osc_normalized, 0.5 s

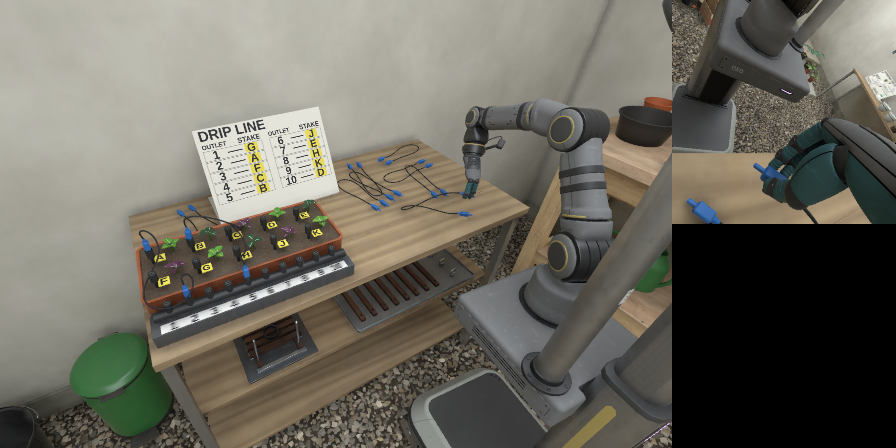R 433 -36 942, 6 -4 -100, -77 63 -8, 8, tips 13 27 104, 19 47 106, 3 49 105. Base. Camera -227 688 1544, 71 -31 -63, -40 -92 0

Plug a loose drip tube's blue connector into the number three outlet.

[0.088, 0.143, 0.377, 0.270, -0.431, -0.179, 1.00, 0.000, 0.000, 0.000, 0.000, 0.000, 0.000, 0.000, 0.000, 0.000, 0.000, 0.000, 0.000]
